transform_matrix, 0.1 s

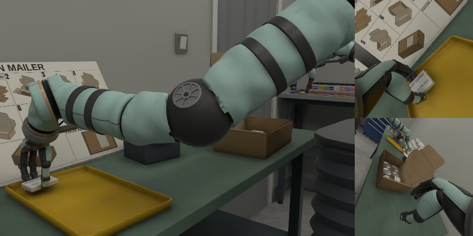R 438 -398 167, 9 19 -98, 45 87 21, 44, tips 13 11 105, 18 68 105, 4 67 105. L 555 507 28, 0 0 -100, -99 -11 0, 34, tips 12 -14 105, 18 -61 105, 3 -61 106. Base. Camera -114 760 276, 70 -69 -18, -70 -71 0
right matrix: -0.890 0.447 0.093 0.438 0.457 0.870 0.185 -0.398 0.002 0.208 -0.978 0.167; gripper: 0.044; thumb: 0.013 0.011 0.105; index: 0.018 0.068 0.105; middle: 0.004 0.067 0.105
left matrix: 0.107 -0.994 -0.001 0.555 -0.994 -0.107 -0.001 0.507 0.001 0.001 -1.000 0.028; gripper: 0.034; thumb: 0.012 -0.014 0.105; index: 0.018 -0.061 0.105; middle: 0.003 -0.061 0.106
base: 0.000 0.000 0.000

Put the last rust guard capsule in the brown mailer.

right matrix: -0.890 0.447 0.094 0.438 0.457 0.870 0.186 -0.398 0.001 0.208 -0.978 0.167
left matrix: 0.107 -0.994 -0.002 0.547 -0.994 -0.107 -0.001 0.503 0.001 0.002 -1.000 0.059; gripper: 0.020; thumb: 0.014 -0.038 0.098; index: 0.017 -0.046 0.102; middle: 0.004 -0.052 0.103
